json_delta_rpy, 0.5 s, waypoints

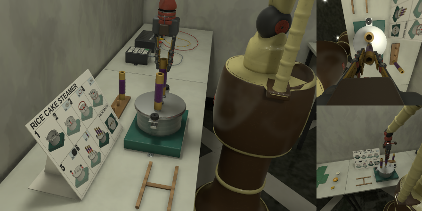R 404 204 323, -1 0 -100, 99 11 -1, 28. Base. Camera 141 1211 760, 22 -83 -51, -95 -30 6

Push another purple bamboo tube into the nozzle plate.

{"arm": {"position": {"x": 0.2, "y": 0.9, "z": -8.3}, "rotation": {"roll": 0.0, "pitch": -0.1, "yaw": 0.0}, "grip": 0.00}}
